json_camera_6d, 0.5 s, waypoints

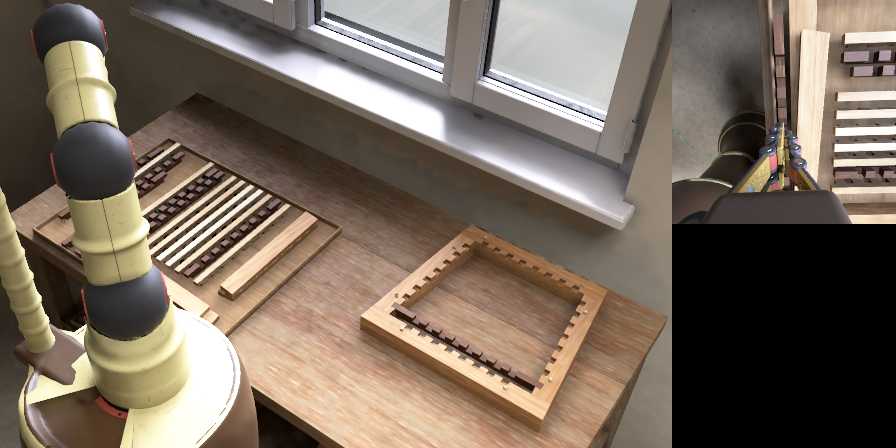R -453 109 1844, -1 73 68, 59 -54 59, 0. Base. Camera 1388, 0 -73 -68
{"arm": {"position": [-0.453, 0.109, 1.844], "rotation": [-0.804, -0.410, 0.431, 0.595, -0.544, 0.592], "gripper": 0.000}, "base": [0.000, 0.000, 0.000]}

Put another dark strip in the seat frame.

{"arm": {"position": [-0.442, 0.109, 1.850], "rotation": [-0.804, -0.410, 0.431, 0.595, -0.544, 0.592], "gripper": 0.000}, "base": [0.000, 0.000, 0.000]}
